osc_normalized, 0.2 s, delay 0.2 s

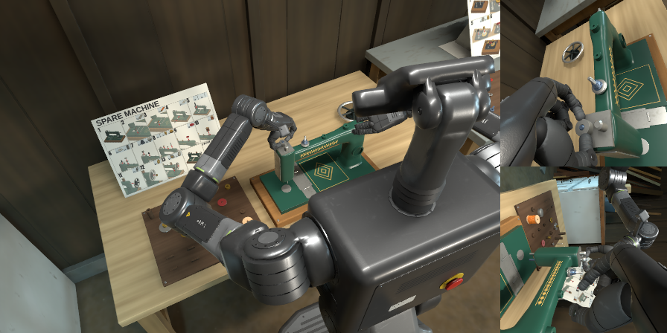R 400 -213 281, 66 32 -68, -27 95 18, 10, tips 15 29 124, 15 64 125, 6 43 75, -10 40 66, -22 39 59. L 480 -1 239, 0 -1 -100, -41 91 -1, 8, tips 16 -30 107, 19 -62 108, 6 -45 70, -9 -41 63, -21 -40 57. Base. Camera -244 318 1036, 64 -18 -75, -36 -93 -8

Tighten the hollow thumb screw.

[0.000, 0.000, 0.000, 0.000, 0.000, 0.000, 0.79, 0.000, 0.000, 0.000, 0.000, 0.000, 0.000, 0.000, 0.000, 0.000, 0.000, 0.000, 0.000, 0.000, 0.000, 0.000, 0.000, 0.000, 0.000, 0.000, 0.000, 0.000, 1.00, -0.011, -0.010, -0.001, 0.010, 0.010, 0.000, 0.000, 0.000, 0.000, 0.000, 0.000, 0.000, 0.000, 0.000, 0.000, 0.000, 0.000, 0.000]
